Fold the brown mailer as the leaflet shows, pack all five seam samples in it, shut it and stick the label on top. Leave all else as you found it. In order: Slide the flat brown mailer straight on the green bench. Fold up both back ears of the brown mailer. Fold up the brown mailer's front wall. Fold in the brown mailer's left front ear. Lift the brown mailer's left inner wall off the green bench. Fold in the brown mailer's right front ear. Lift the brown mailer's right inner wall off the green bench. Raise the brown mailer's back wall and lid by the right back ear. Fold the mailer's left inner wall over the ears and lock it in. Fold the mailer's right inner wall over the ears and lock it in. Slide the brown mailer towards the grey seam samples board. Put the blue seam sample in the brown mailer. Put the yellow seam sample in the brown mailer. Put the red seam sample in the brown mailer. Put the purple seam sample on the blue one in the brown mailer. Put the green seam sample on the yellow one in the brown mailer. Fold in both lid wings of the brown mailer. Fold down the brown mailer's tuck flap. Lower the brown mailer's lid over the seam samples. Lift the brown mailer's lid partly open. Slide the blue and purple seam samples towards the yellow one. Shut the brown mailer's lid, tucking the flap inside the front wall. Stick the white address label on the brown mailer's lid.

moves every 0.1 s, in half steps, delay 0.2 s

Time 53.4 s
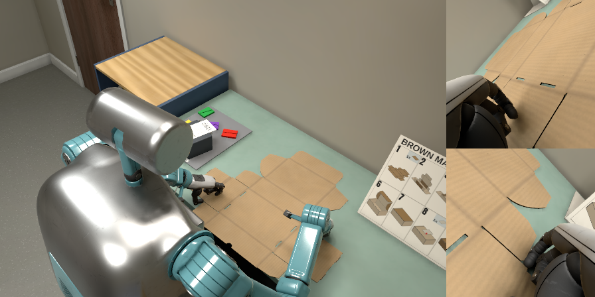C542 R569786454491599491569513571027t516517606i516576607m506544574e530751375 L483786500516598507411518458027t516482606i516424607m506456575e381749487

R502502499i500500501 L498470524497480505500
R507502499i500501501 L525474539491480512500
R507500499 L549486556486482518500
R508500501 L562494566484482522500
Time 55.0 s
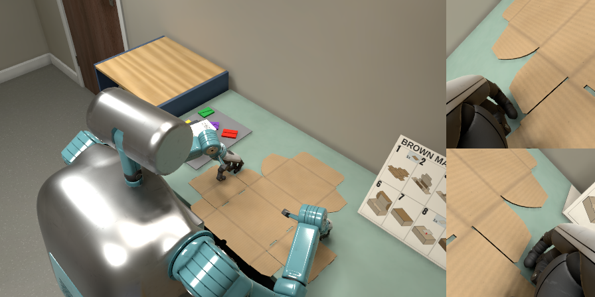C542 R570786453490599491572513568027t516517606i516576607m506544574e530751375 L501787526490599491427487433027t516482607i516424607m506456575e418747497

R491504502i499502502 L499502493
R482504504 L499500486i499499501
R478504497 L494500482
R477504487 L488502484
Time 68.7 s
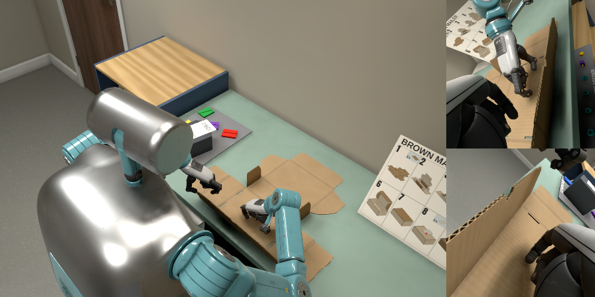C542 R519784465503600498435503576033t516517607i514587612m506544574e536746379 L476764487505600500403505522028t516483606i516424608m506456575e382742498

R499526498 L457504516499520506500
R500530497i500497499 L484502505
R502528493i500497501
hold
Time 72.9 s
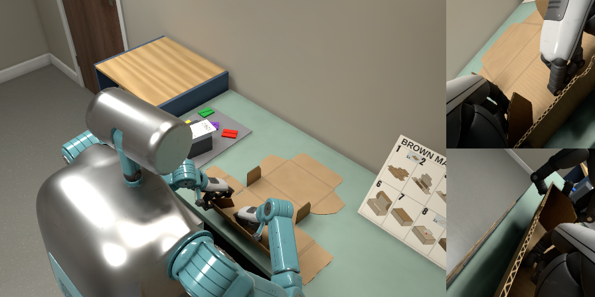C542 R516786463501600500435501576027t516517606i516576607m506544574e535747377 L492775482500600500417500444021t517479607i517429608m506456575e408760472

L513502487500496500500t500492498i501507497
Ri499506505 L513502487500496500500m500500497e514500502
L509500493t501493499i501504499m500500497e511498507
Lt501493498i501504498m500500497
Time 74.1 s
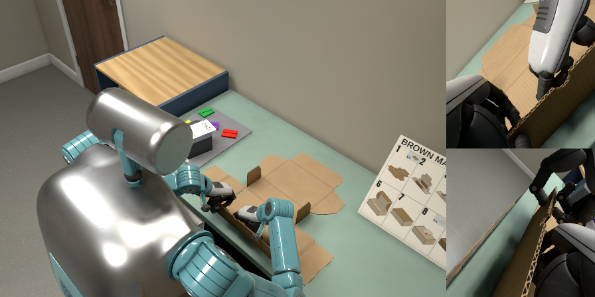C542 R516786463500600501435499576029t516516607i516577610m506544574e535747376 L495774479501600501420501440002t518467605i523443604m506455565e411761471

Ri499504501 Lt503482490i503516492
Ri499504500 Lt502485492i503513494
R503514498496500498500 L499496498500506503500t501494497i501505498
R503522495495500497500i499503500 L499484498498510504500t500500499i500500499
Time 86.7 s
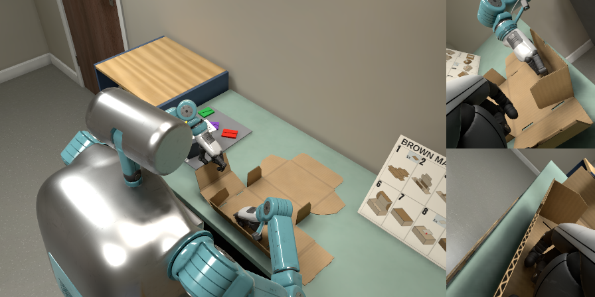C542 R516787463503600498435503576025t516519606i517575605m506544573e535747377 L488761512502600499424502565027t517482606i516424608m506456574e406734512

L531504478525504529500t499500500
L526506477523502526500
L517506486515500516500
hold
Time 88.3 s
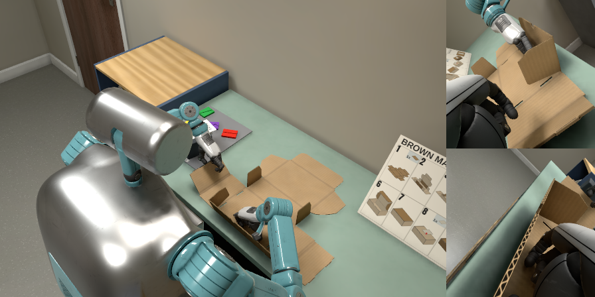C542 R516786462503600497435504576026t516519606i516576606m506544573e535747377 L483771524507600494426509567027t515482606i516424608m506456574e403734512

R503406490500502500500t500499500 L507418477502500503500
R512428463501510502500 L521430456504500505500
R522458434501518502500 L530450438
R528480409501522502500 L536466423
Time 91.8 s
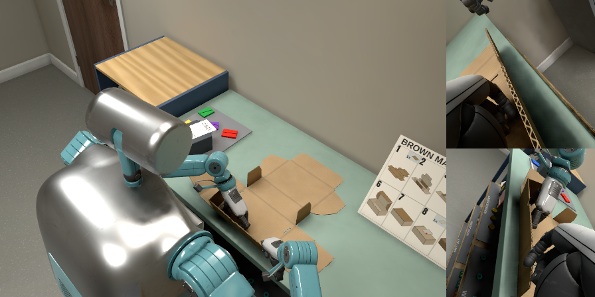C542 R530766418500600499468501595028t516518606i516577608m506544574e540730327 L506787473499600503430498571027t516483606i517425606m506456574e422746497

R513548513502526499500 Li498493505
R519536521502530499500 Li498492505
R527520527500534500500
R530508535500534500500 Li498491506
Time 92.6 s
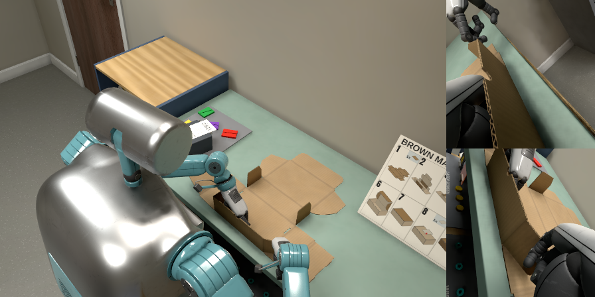C542 R537775427500600500507500600027t516518606i516576608m506544574e532743335 L506787473499600502430498571027t516483606i516426607m506456574e422746497

R493502543499534498500
R482500542499534498500 Li498488506
R474500538500534500500
R466502534500534500500 Li497487506
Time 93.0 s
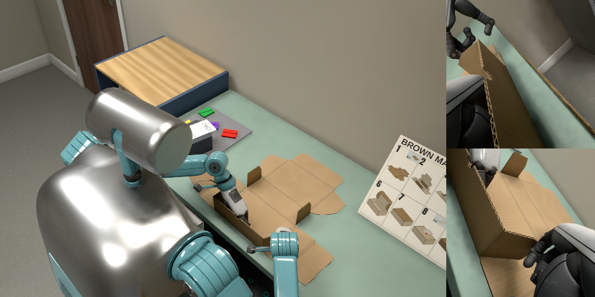C542 R537775436500600500533500594027t516518606i516576608m506544574e527751347 L506787473500600502430498571027t516483606i517426607m506456574e421746497

R459500532500532500500
R453500534500528500500 Li497486506
R463500527499520498500
R483502514499510498500 Li497485506
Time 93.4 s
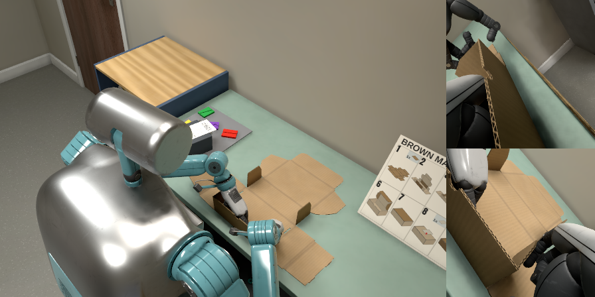C542 R529774443500600500556500583027t516518606i516576608m506544574e517758359 L506787473500600502430499571027t516483606i516425607m506456574e421746497

R498502504i500500499
hold
Li497485506
Lt500501501i497484506
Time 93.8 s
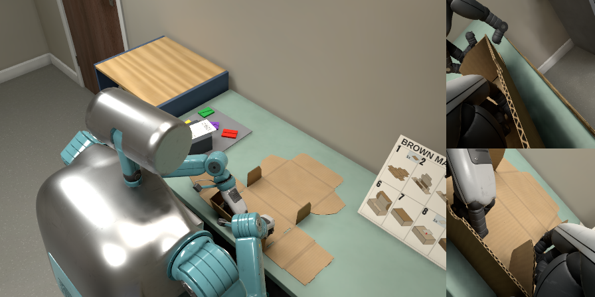C542 R525774446500600500561500579027t516518606i516576607m506544574e515759361 L506787473500600502430499571027t516482606i516425607m506456574e421746497

Ri500500501 Li497484505
R501504502
Li497484505
hold
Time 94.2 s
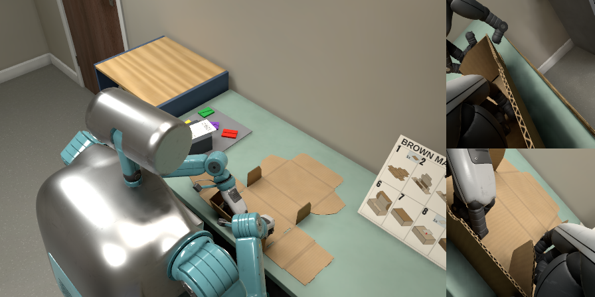C542 R525774446501600500561500579028t516518606i516577607m506544574e515759361 L506787473500600502430499571026t516482607i516425607m506456574e421746497

Lt499502500i497484505
R504502502
R502502503t500503500i500497500
R498502507498502501500t501505500i501495500 Lt500503500
R491502512498504501500i501495500
R490504513500504500500t500499500i501495500 Li497483505
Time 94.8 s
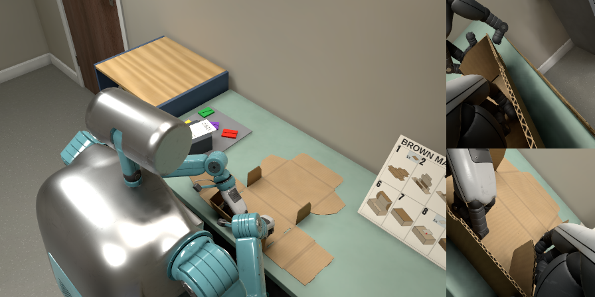C542 R525775446500600500561500579026t516519606i516575608m506544574e514759362 L506787473500600501430499571026t516482606i516424607m506456574e421746497

R490502513500504500500i501495500
R487502513501504502500t500505499i501494498m500500499
R488502514500504500500t501512497i502490495m500500497 Lt500503500
R490504513500504500500t501509498i501494497
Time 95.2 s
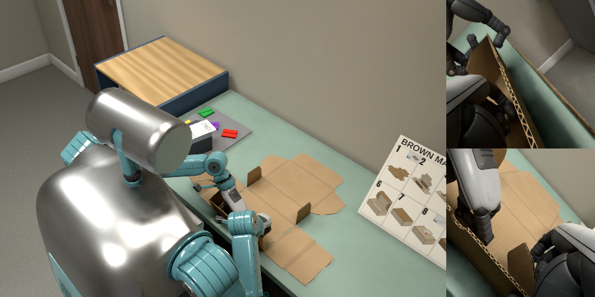C542 R522775449500600500564500577022t516519607i517569608m506544574e512760365 L506787473500600501430499571027t516482606i516424607m506456574e421746497

R490502513500504500500t501506498m500500497 Lt500504500
Rt501505499i500499500m500500497
Rt501506498i500497499m500500497
R502502503t501508498i501495498m500500497 Li497483505
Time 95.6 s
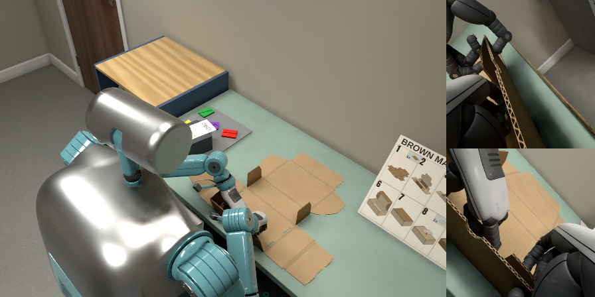C542 R519775451500600500566500575011t517528605i518562604m506544571e510760368 L506787473500600502430499571027t516482607i516424607m506456574e421746497

Rt501508497i501494497m500500497
Rt501508497i501494498m500500497
Ri500497499m500500497 L501502502500500500500
Rt503517493i502489498m500500497
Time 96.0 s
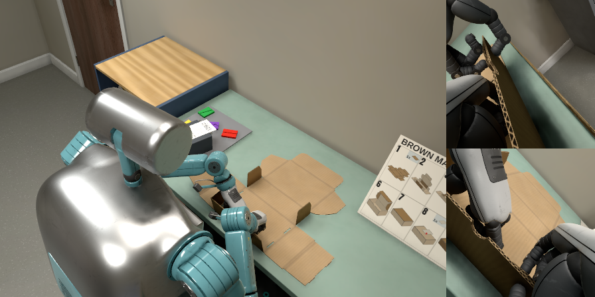C542 R519775451500600500566500575004t517532604i519557602m506545569e510760368 L506787473500600502430499571027t516483607i516424607m506456574e421746497

Rt503517492i502489497m500500497 L503508500t501500499
Rt502517491i502487496m500500497 Lt501498499i499495501
R500506500t503518490i503486494m500500498 Lt500498499i499497501
Ri503485493m500500498 Li500499501
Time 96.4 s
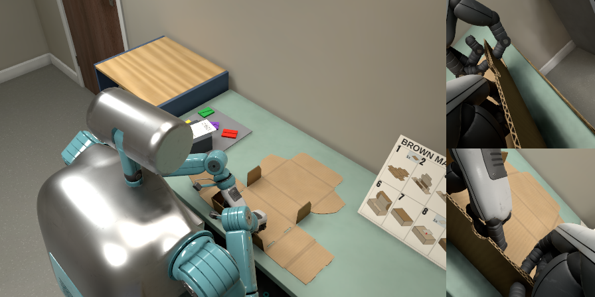C542 R520775451500600501566499575002t517534606i519556604m506546566e510760368 L506786474501600501430500571034t516484607i515414610m506456574e421746497

Rt502515492i502488494 Li500501501
R498502497t501506497i501495498m500499500 L497516500502500506500i500502500
R498494497496496501500t500500499i500500499m500500501 L494524502503500508500i500504500
R500482500497492500500t500499499i500501499 L491530502505500509500i500505500
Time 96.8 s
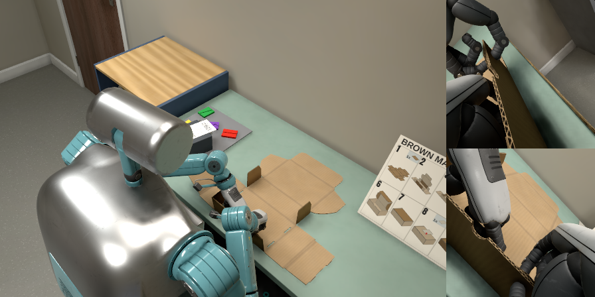C542 R520774451501600501566499575002t517534606i520556605m506546564e510760368 L506786473501600501430500571032t516483606i515415610m506456574e421746497

R504470502500488500500t500498500i500502499 L490534503506500511500i500506501
R506464501498486501500t500497501i500502500 L487534503i500507502
R506466501498488501500t500495500i499505500m500500501 Lt500498500i500506501
R508468501500486500500t499489499i498512502m500499505 Lt500496500i501508501m500500498
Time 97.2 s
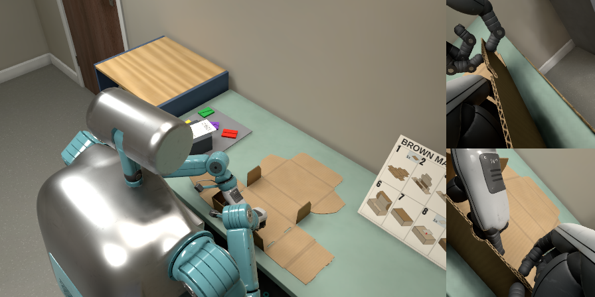C542 R520770451500600500561500579005t517532607i519558605m506546565e513759370 L507787473500600501430499571031t516483606i515417606m506456574e422746497

R513474497500484500500t498487500i497516502 Li501509500m500500497
R525484490503478500500t499490501i498513502m500500505 L487532505m500500497
R538496483503470500500t499495500m500499505 Lm500500497
R546502477504466499500 Li500502502m500500497
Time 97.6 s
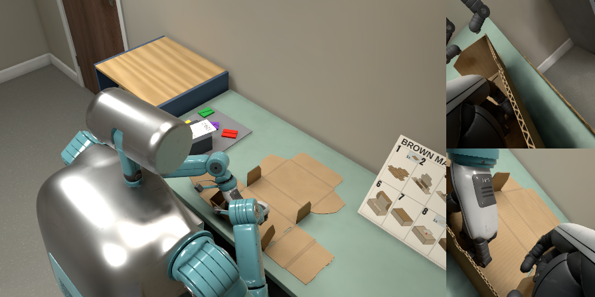C542 R522763450500600500552500586023t516520607i517572607m506545569e518758370 L506787473498600502430497571025t515480606i516423605m506456572e422746497

R549506475504466499500t500500499m500499503 Lt502500500m500500497
R550506476504464499500 Lt502501501i500500503m500500497
R551506475506464501500
R551506475506464501500 Lt501502501m500500501
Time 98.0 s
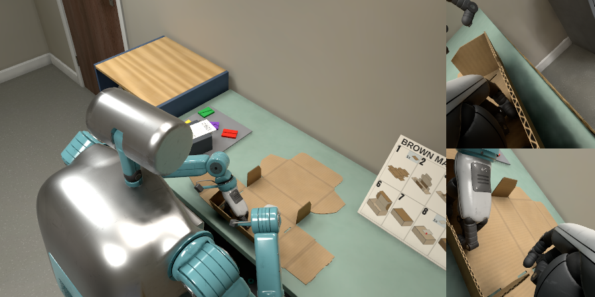C542 R532764445501600503529497596027t516518606i516576607m506544574e527753357 L506787473498600503430496571024t515479605i517425604m506456568e422746497

R550508476506466501500 Li499499503
R551510478504466499500 Lm500500503
R551514478504464499500 Lm500500503
R551518481504464499500
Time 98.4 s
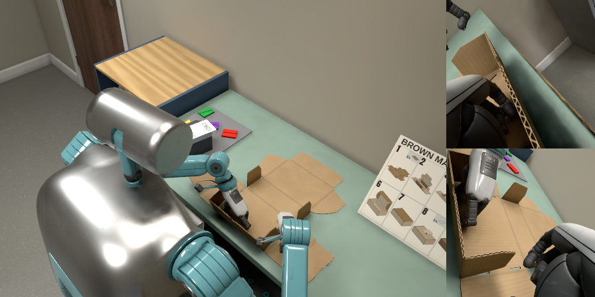C542 R542765440500600508502492600027t516518606i516576607m506544574e534746347 L506787473498600503430496571024t515480605i517425604m506456568e422746497

R549524482504464502500 Lm500500502
R549528485504464502500 Lt501502501
R549530487503464500500 Lm500500501
R549534487502464499500 Lm500500501
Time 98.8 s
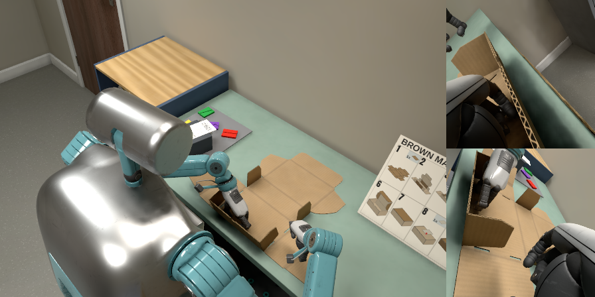C542 R553769435497599511475489596027t516518606i516576607m506544574e539741344 L506787473498600503430496571024t515480605i517425604m506456571e422746497

R550536489501464502500
R550538489501464502500
R547536489502466499500
R529522492502478499500
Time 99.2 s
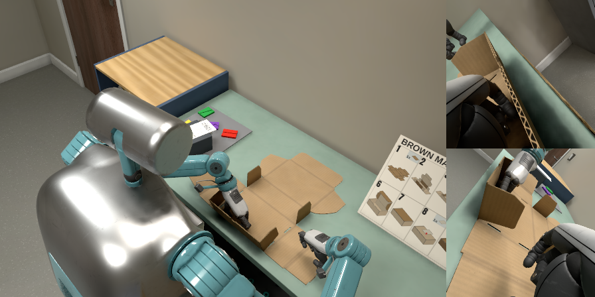C542 R563776432493599511451487586027t516518606i516576607m506544574e544739350 L506787473498600503430496571024t515480606i517425604m506457572e422746497

R512508499500492500500
hold
Lm500500501
hold
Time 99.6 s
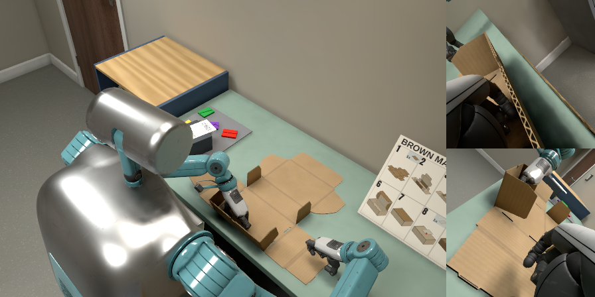C542 R568780431492599511440486578027t516518606i516576607m506544574e546738354 L506787473498600503430496571024t515480606i517425604m506457572e422746497

hold
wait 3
R499518506
R500532510500498500500
R498534514
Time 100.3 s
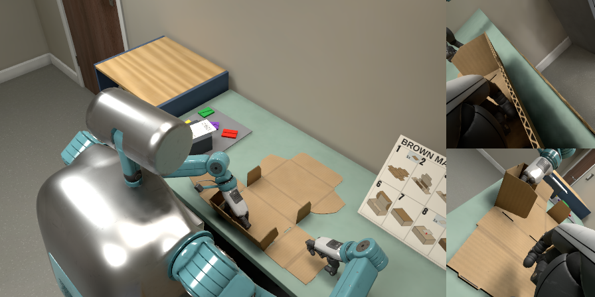C542 R568780431492599511440486579027t516518606i516576607m506544574e545738354 L506787473498600503430496571024t515480606i517425604m506457573e422746497

R497526515
R492514516
R491506515
hold
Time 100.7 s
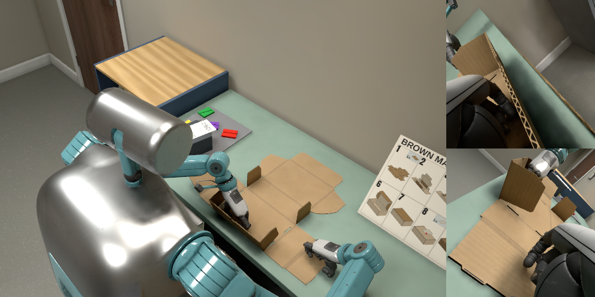C542 R567786433492599511439486578027t516518606i516576607m506544574e544739357 L506787473498600503430496571024t515480606i517425604m506457573e422746497

R493506511t500501500
R493506508500498503500
R493506508
Rt500502499
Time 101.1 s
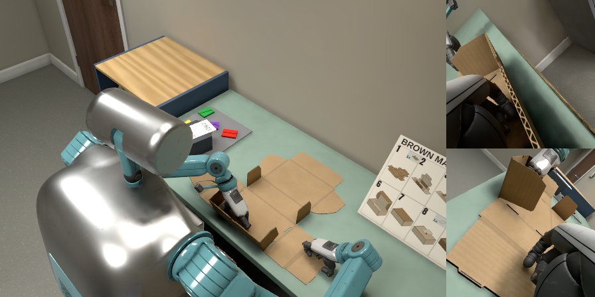C542 R567786434493599511439487578029t516516607i516576607m506544574e545739358 L506787473498600503430496571024t515480606i517425604m506457573e422746497

R493504508t500503499
R493496508505500503500
R493484508508500507500
R493470511509500508500t500504498
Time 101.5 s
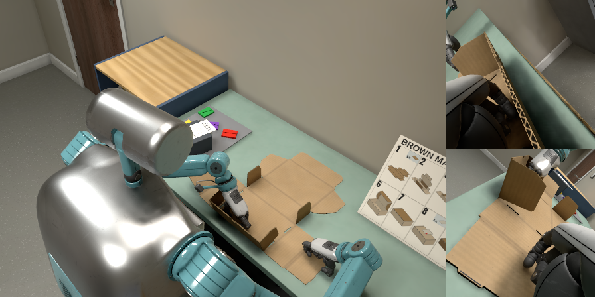C542 R567786434492599511439486578029t516516607i516576607m506544574e544740358 L506787473498600503430496571024t515480606i517425604m506457573e422746497

R491462512509500508500
R488458514508500507500
R487454515507500505500
R484452518504498505500t501504498
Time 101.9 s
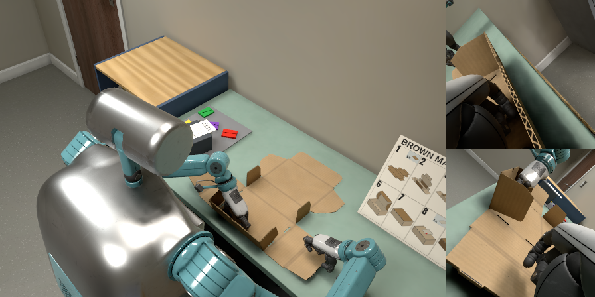C542 R566778435487598517440479577028t516517607i516576607m506544574e545739357 L506787473498600503430496571024t515480606i517425604m506457573e422746497

R480452520
R480456523497500500500
R480460523493500495500t500499500
R480464526490500490500t500497501
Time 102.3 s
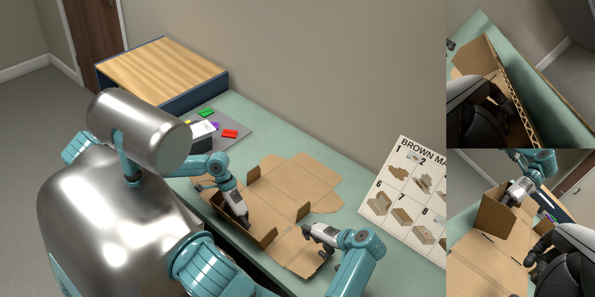C542 R562768439486597518440478577024t516520605i516576607m506544574e546737357 L506787473498600503430496571024t515480606i517425604m506457573e422746497

R478470527486500488500
R475478530479500486500
R475486530474500483500
R478494530473500478500
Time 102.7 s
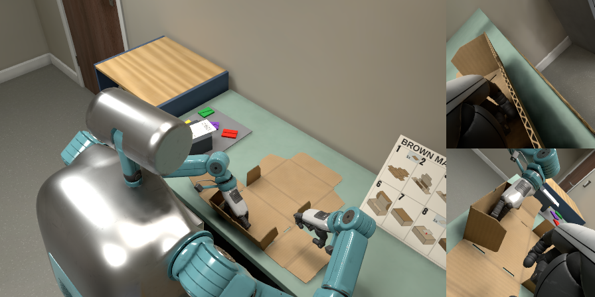C542 R557761444495600507438492578027t516518606i516576607m506544574e549735362 L506787473498600503430496571024t515480606i517425604m506457573e422746497

R478498527473500478500
R477504528471500479500
R478508527473500478500
R488506517483500485500
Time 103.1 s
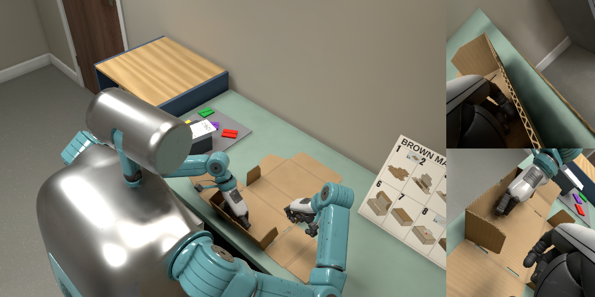C542 R553761449511598486439518577027t516518606i516576607m506544574e551731374 L506787473498600503430496571024t515480606i517425604m506457573e422746497

R498502507
hold
hold
R519518482509500508500
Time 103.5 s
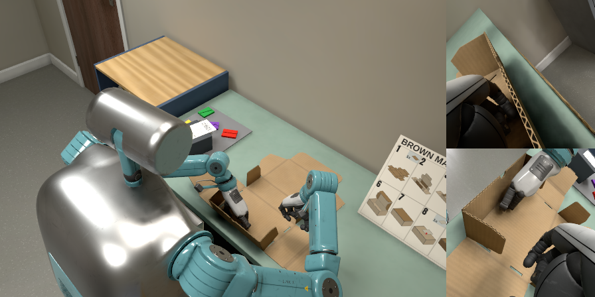C542 R551761450517596478441528576027t516518606i516576607m506544574e551730378 L506787473498600503430496571024t515480606i517425604m506457573e422746497

R537536463517500515500
R545544454522500518500
R545544454524500517500
R544544455522500516500
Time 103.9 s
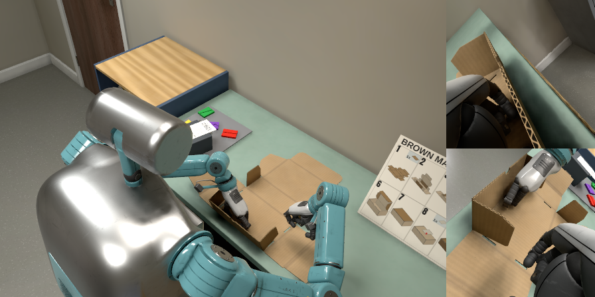C542 R557767444509599489439514578027t516518606i516576607m506544574e550733368 L506787473498600503430496571024t515480606i517425604m506457573e422746497

R544542455521500517500
R545542454522500518500
R541542458521500517500
R526528475512500509500
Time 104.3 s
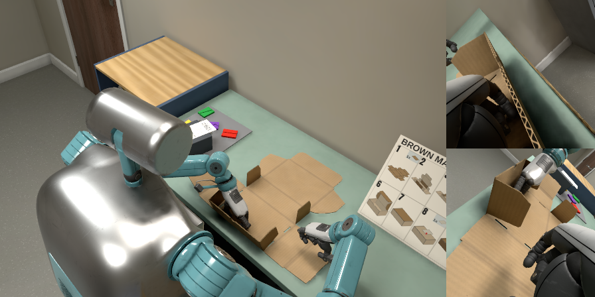C542 R566776435496600506438493578027t516518606i516576607m506544574e548735357 L506787473498600503430496571024t515480606i517425605m506457573e422746497

hold
hold
hold
R499518506
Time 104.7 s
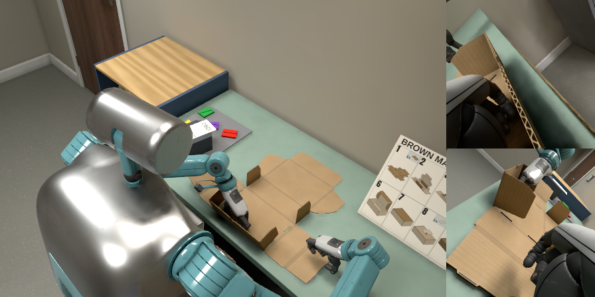C542 R569779432492599511439486578027t516518606i516576607m506544574e547736355 L506787473498600503430496571024t515480606i517425605m506457573e422746497

R496534511
R493538513
R493530513
R490518513
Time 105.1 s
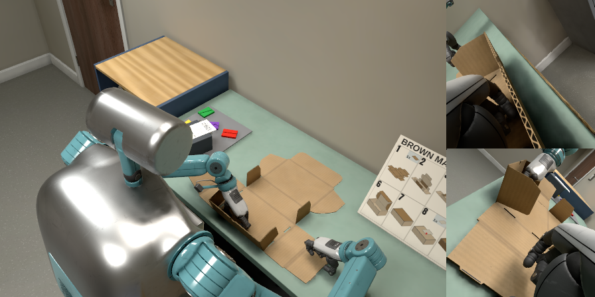C542 R568784433492599511439486578027t516518606i516576607m506544574e546738357 L506787473498600503430496571024t515480606i517425604m506457573e422746497

R488508514
R488504514501500502500
hold
hold
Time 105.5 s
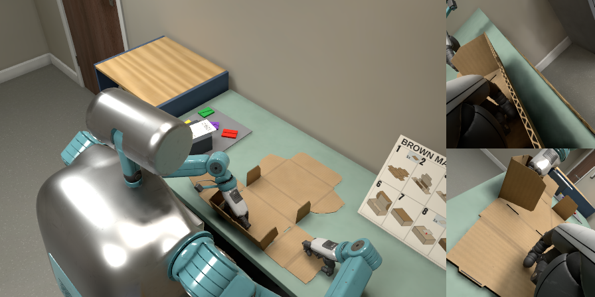C542 R567786435493599511439487578030t516515607i516576607m506544574e545739358 L506787473498600503430496571024t515480606i517426605m506457573e422746497

R492506509t500504499
R492504509
R492496509504500505500t500505498
R492484509506500508500
R491470512509500508500t500506497
R488462514509500508500t500506497
